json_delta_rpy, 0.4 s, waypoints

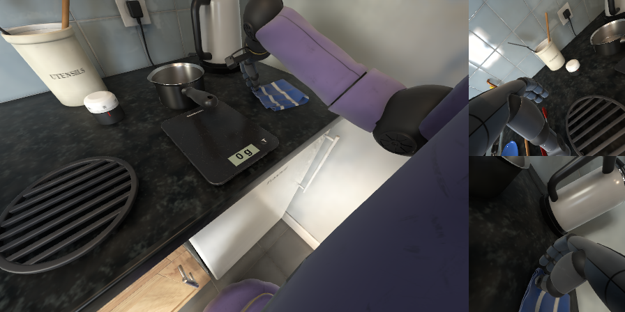R 547 -413 23, -9 -29 -95, 92 -39 3, 18, tips 17 23 105, 26 57 107, 7 57 107. L 456 104 183, 0 0 -100, -100 0 0, 83, tips 17 11 104, 26 -92 107, 7 -92 107. Head -40 48. Camera 205 -51 248, 51 -43 -74, -64 -77 0

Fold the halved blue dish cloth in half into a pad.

{"right": {"position": {"x": -1.1, "y": 1.0, "z": 18.0}, "grip": 0.28, "thumb": {"thumb_x": 0.0, "thumb_y": -2.5, "thumb_z": 0.1}, "index": {"index_x": 0.0, "index_y": 2.0, "index_z": 0.0}, "middle": {"middle_x": 0.0, "middle_y": 2.0, "middle_z": 0.0}}, "left": {"position": {"x": 0.0, "y": -0.2, "z": 0.0}}}
